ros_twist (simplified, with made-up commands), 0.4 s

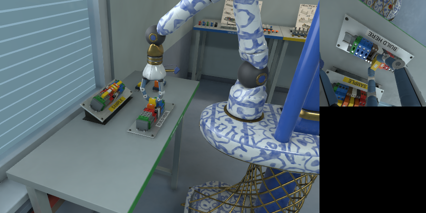R 429 58 89, 0 0 -100, 12 99 0, 91, tips 0 -118 121, 19 8 149, -20 7 149. Base. Camera 217 919 551, 18 -85 -49, -97 -23 4

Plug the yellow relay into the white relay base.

twist: {linear: {x: -0.001, y: 0.007, z: -0.013}, angular: {x: -0.19, y: 0.05, z: 0.05}}
gripper: {position: 0.077}
thumb: {thumb_x: 0.000, thumb_y: 0.000, thumb_z: 0.000}
index: {index_x: 0.000, index_y: 0.000, index_z: 0.000}
middle: {middle_x: 0.000, middle_y: 0.000, middle_z: 0.000}
cmd_vel: {linear: {x: 0.000, y: 0.000}, angular: {z: 0.000}}
